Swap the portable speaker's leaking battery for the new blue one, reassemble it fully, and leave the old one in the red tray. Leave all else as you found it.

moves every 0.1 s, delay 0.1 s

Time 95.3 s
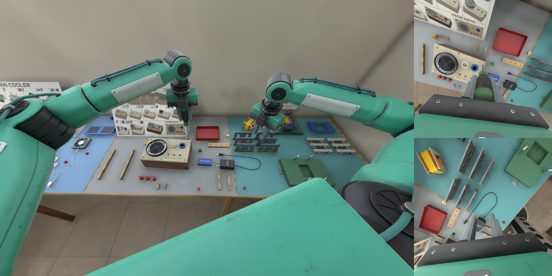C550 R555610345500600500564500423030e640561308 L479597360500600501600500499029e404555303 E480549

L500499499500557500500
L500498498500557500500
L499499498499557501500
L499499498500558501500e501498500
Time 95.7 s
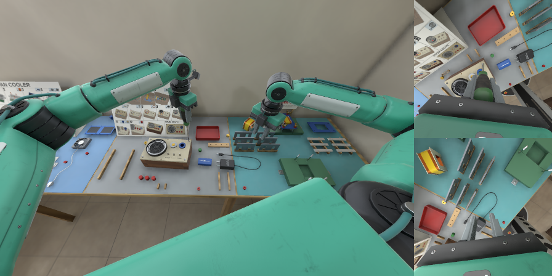C550 R555609345500600500564500423030e640561308 L479597359501600500564500423029e404555303 E480549

L500499498500558500500
L499498498500557500500
L499499498500557500500
L499499498500557500500e502499501
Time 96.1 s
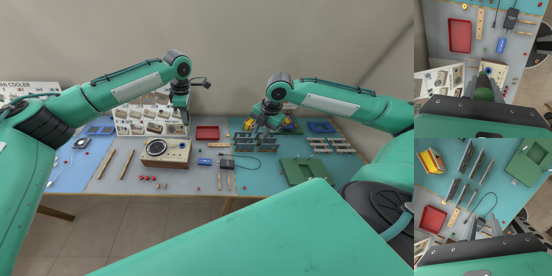C550 R555609345500600500564500423030e640561308 L479597359501600500483500401029e404555303 E480549

L499499498500557501500
L499499498500558501500
L499500498500558500500
L498500499499558500500e501499500
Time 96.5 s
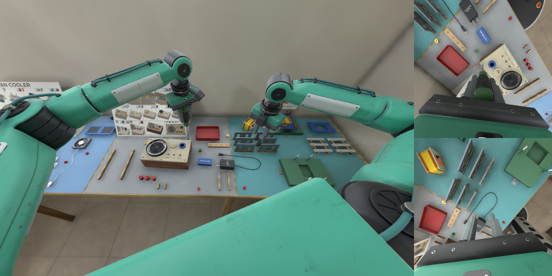C550 R555610345500600500564500423030e640561308 L479597359500600500414500448029e404555303 E480549

L498500499499553500500
L499499499500533500500
L500498498501512500500
hold
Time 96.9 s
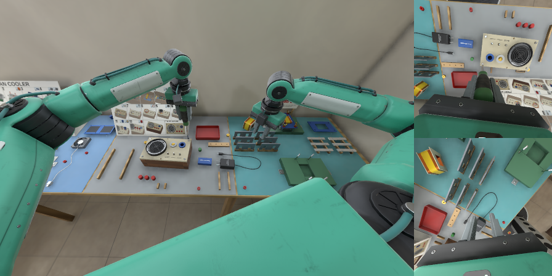C550 R555608345500600500564500423030e640560308 L478597359500600499401500517029e404554303 E480549

L499499498500500500500
hold
L500501499
L500502498
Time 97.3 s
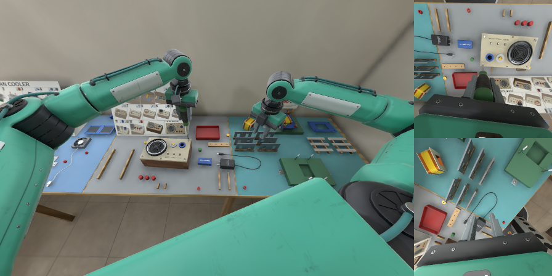C550 R555609345500600500564500423030e640560308 L478597359500600500402500519029e404554303 E480549

L499505498
L499506498500497500500
L500504498500477500500
L500502498500454500500e502502501
